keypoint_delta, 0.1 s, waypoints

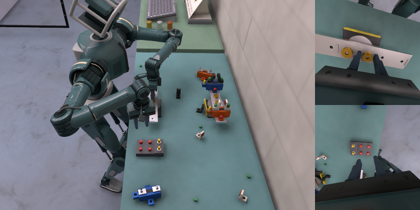R -56 887 769, -1 100 1, -95 -1 -31, 36. L -11 1024 1114, -1 100 0, 0 0 100, 36. Base. Camera 1110, 1 70 71, 100 -2 0

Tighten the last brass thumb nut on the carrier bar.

R499501501502499500502500500 L500500501499500499503500499 B500500500
